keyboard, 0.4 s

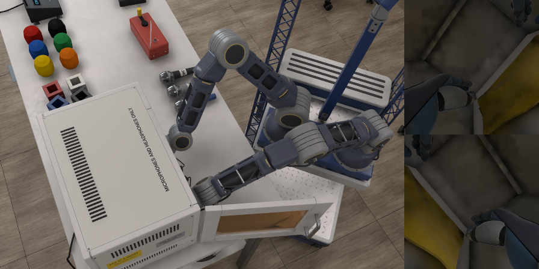R -172 1311 585, -45 86 -22, -78 -50 -38, 25, tips 15 51 95, 17 88 105, 3 90 105, -10 90 102. L -96 1309 423, -45 87 -21, 79 50 36, 22, tips 15 -54 95, 17 -89 104, 3 -90 105, -10 -90 102. Camera 1395, 4 87 50, 100 -5 0

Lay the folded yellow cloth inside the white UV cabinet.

R> d12 r3 w5 i1 l2 z26 thumb -1 -46 11 index 0 -5 1 middle 0 -6 1 ring 0 -5 -1 L> d12 r3 w6 i1 l1 z23 thumb -1 47 11 index 0 8 1 middle 0 8 0 ring 0 6 0
